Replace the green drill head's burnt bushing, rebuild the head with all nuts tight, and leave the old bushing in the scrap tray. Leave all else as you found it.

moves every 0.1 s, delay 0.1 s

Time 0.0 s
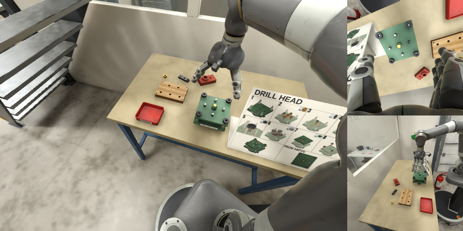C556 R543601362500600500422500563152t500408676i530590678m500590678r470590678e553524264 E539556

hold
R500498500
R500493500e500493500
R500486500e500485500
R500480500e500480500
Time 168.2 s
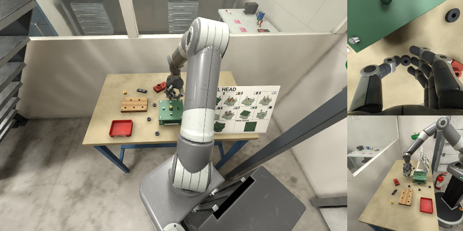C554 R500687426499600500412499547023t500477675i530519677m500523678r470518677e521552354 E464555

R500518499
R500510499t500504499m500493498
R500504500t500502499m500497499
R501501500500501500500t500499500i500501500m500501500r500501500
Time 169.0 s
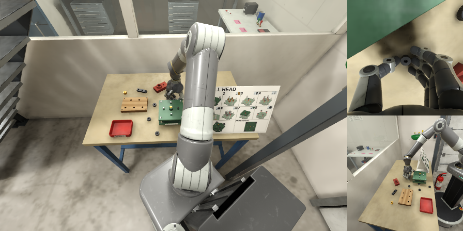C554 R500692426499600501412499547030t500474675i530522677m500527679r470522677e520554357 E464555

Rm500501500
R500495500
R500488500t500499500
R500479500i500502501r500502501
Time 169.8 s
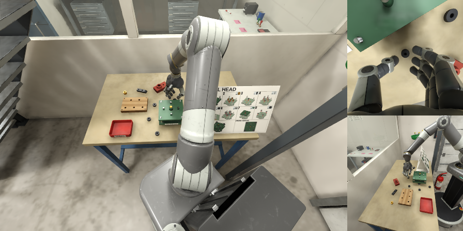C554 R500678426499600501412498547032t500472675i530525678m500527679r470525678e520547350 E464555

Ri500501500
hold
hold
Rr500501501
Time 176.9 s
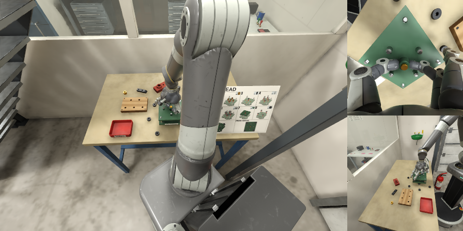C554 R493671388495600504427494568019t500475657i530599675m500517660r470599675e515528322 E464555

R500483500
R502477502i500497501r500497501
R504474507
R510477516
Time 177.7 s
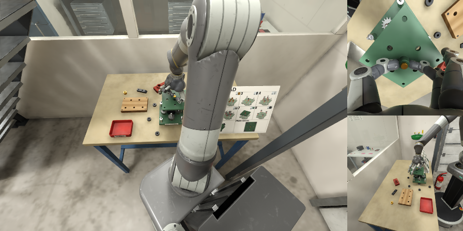C554 R504657406495600504427494568018t500475658i530596676m500517660r470595676e520530324 E464555

R528499545
R527508543
R525520540t500522487i500499501m500469479
R523529537
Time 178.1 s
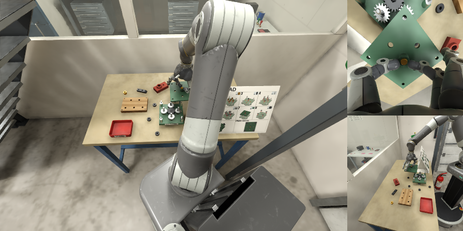C554 R514659423495600504427494568018t500475658i530596676m500516660r470595676e526539339 E464555

R522534536
R522536536
R522536535m500468477
R520535532
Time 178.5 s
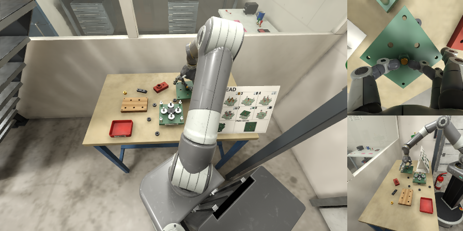C554 R525676439495600503427494568017t500476659i530595677m500516661r470595676e531555356 E464555

R515532526
R510528518
R505521509
R501514503
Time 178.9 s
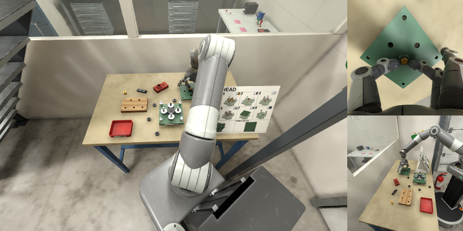C554 R531690449495600503427494568017t500476659i530595677m500516661r470595676e533568364 E464555

R499508500
R499505499
hold
R499507499t500513494m500480489
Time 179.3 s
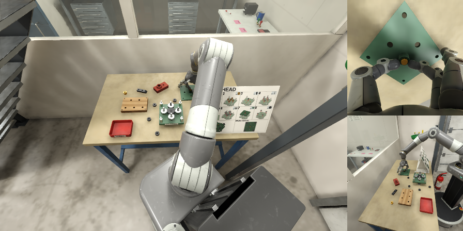C554 R531692450495600504427494568017t500476659i530595677m500517661r470595676e533569365 E464555

Rt500501499m500497499
Rt500499500m500501500
Rt500497500m500503500
Rt500496500m500504500
Rt500493500i500506497m500509500r500507497
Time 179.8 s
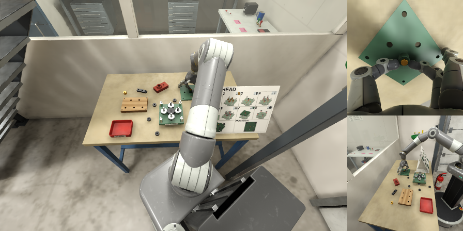C554 R531694450495600505427493568021t500474658i530597676m500518661r470595676e534569365 E464555

R499502499t500490501i500514492m500511499r500517491
Rt500495500i500525483m500508500r500517491
Rt500499499m500504499r500516490
Rt500502499i500514489r500514490
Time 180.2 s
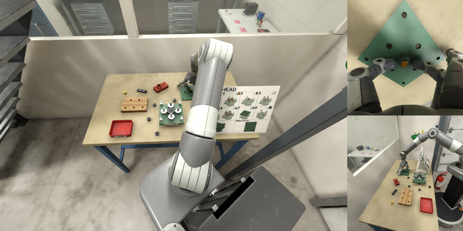C554 R531694450495600504427493568038t500467658i530614666m500528661r470610668e534569365 E464555

Ri500507495r500511491
Rr500508493
hold
Ri500500499
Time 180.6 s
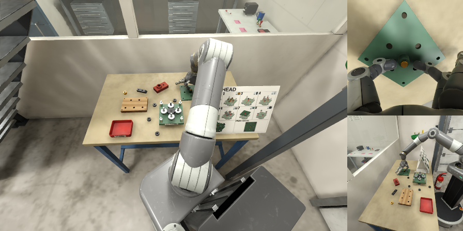C554 R531694450495600504427494568036t500469657i530624657m500529660r470623659e533569365 E464555

Rr500502499
Ri500501499
hold
R500494499
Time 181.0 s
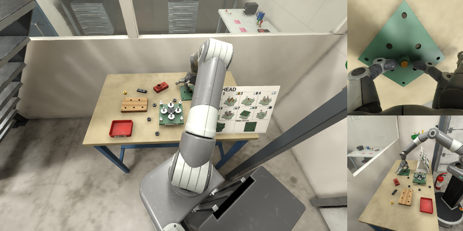C554 R531694450495600504427494568036t500469657i530625656m500529660r470624658e533569365 E464555

R500487499500499500500t500503500m500497500
R497478494500498500500t500505500m500495500e502486490
R493472486500496500500
R487471475500492500500t500504500m500495500
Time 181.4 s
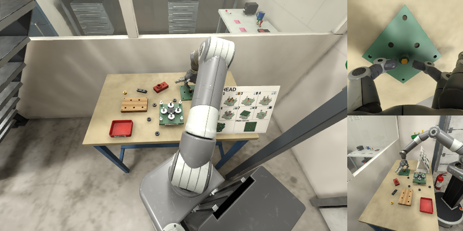C554 R530687448495600505426493566030t500472657i530625657m500526660r470623658e534562360 E464555

R482474465499489500500
R478477458499487500500t500502500
R477478455499486500500t500499500
R477478455499486500500t500502499i500496504m500494498r500499501
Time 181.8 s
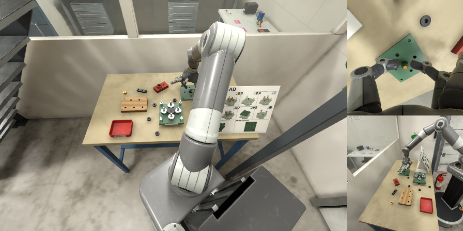C554 R522676432495600504415493552024t500475658i530625657m500522660r470623658e531547347 E464555

R476479455499486500500t500500499i500500501m500499500r500501499
R476479455499486500500t500504499i500496503m500494498r500499500
R476479454499486500500t500501501i500501499m500503501r500502498
R476480454498486500500t500501501i500503498r500504497
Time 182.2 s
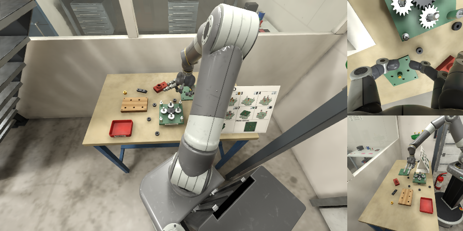C554 R512666412495600504406494533019t500476657i530621660m500518659r470621661e527534331 E464555

R476483454498486500500i500503497r500505496
R476490454499486500500i500503497
R476497454499486501500
R477505457499487501500
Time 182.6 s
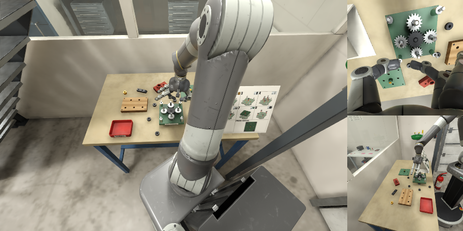C554 R501660392495600502401494512022t500476658i530623658m500521660r470624657e521526316 E464555

R480512463499489500500i500501499
R486513474499492500500
R492510485
R497506493499498501500
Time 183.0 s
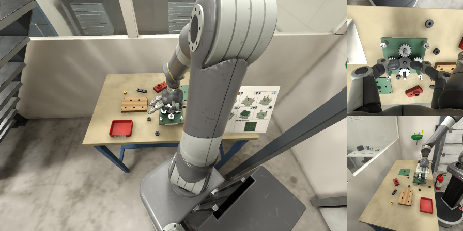C554 R494665377494600501400495497022t500476658i530624657m500521660r470625657e518525311 E464555

hold
hold
hold
R500505501
